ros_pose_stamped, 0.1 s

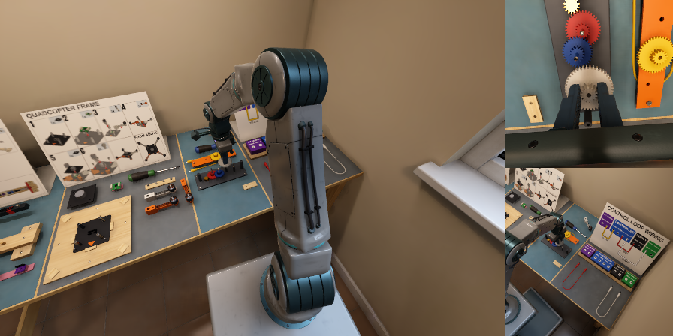R 548 76 87, 1 0 -100, 100 10 1, 18. Base. Camera -1 127 643, 63 -20 -75, -29 -96 0
pose: {position: {x: 0.5481, y: 0.0762, z: 0.0872}, orientation: {x: 0.671, y: 0.741, z: 0.003, w: 0.003}}
gripper: {position: 0.0184}
base: {forward: 0.0000, left: 0.0000, turn_left: 0.000}

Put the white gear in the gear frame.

pose: {position: {x: 0.5473, y: 0.0758, z: 0.0797}, orientation: {x: 0.677, y: 0.736, z: 0.003, w: 0.003}}
gripper: {position: 0.0004}
